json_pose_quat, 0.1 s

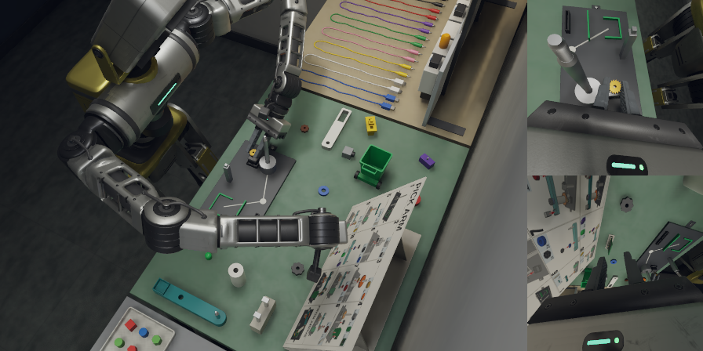R 547 -94 174, -19 33 -93, -86 -50 0, 31. L 256 110 65, -18 -68 -71, -97 25 0, 19. Base. Camera 739 -546 1231, -31 43 -85, 88 48 -7
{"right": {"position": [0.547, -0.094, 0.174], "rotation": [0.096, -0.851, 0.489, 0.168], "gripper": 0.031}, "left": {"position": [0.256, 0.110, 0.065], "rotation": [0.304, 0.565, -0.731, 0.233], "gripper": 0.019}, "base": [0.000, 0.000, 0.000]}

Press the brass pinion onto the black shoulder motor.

{"left": {"position": [0.255, 0.109, 0.073], "gripper": 0.000}}
